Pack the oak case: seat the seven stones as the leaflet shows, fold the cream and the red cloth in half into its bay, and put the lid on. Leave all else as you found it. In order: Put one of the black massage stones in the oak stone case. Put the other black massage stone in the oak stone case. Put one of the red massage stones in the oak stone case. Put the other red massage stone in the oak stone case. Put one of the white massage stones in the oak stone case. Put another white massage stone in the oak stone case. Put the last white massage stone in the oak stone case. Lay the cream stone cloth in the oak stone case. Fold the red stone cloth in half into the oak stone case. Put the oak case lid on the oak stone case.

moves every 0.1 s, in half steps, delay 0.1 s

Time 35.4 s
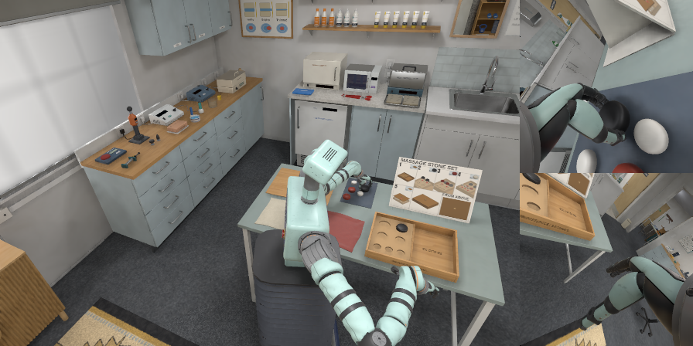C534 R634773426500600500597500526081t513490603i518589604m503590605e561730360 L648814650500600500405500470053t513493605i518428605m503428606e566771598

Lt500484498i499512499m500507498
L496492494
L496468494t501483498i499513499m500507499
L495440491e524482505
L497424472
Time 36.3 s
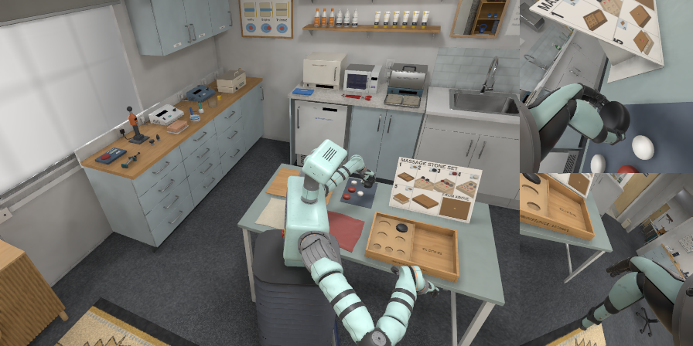C534 R634773426500600500597500526081t513490603i518589604m503590605e561730360 L649798638500600501405500469049t513492605i518430605m503430605e564773596

L501498394
L501498394497500501500e515526454
L503498395e518524451
L503498393
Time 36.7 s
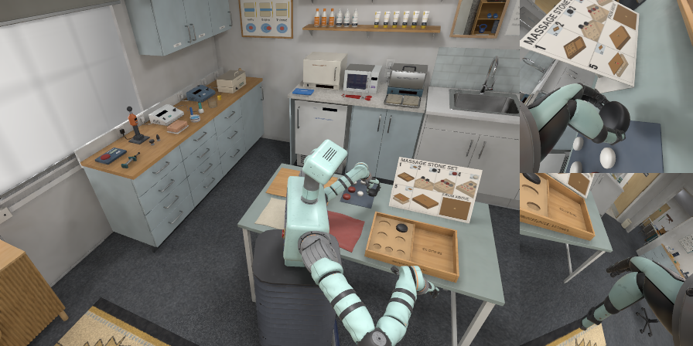C534 R634773426500600500597500526081t513490603i518589604m503590605e561730360 L649798616500600500405500469049t513492605i518430605m503430605e561781586

L502498393
L501498394
L500498396
L500498396
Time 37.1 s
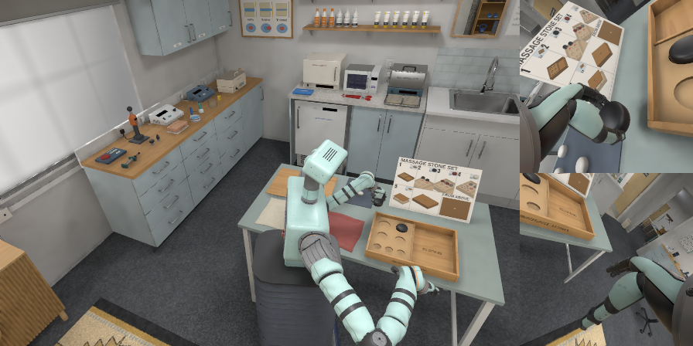C534 R634773426500600500597500526081t513490603i518589604m503590605e561730360 L650798596500600500405500469049t513492605i518430605m503430605e562787575

L502498397
L502498397e517504464
L501502403500500500500e513500482
L499524431e501500498
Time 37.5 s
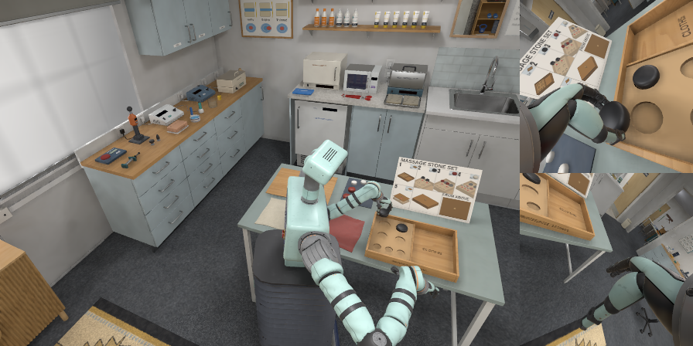C534 R634773426500600500597500526081t513490603i518589604m503590605e561730360 L651798571500600500405500469049t513492605i518430605m503430605e562790563

L497542463
L496532485
hold
hold
